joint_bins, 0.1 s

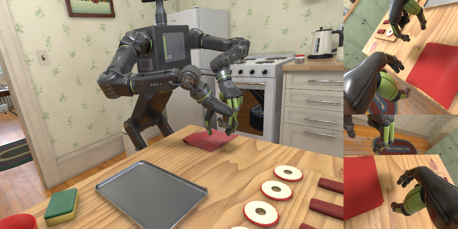R joints 47 52 -49 88 77 -63 -20, 524 -269 83, -8 -3 -100, 72 69 -7, 47, tips 15 16 125, 24 77 126, 6 78 126, -10 40 66, -22 39 59. L joints 77 8 -97 91 45 -60 62, 473 -118 92, -1 -1 -100, -83 56 0, 47, tips 15 -16 124, 24 -78 125, 6 -78 125, -10 -40 66, -21 -39 60. Torso joints 402. Camera 895 -858 383, -68 67 -31, 72 68 -10

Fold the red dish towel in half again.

129 127 128 124 136 124 110 124 128 128 128 128 128 128 128 128 128 128 128 128 128 128 128 126 130 126 145 120 118 140 125 128 128 128 128 128 128 128 128 128 128 128 128 128 128 128 128
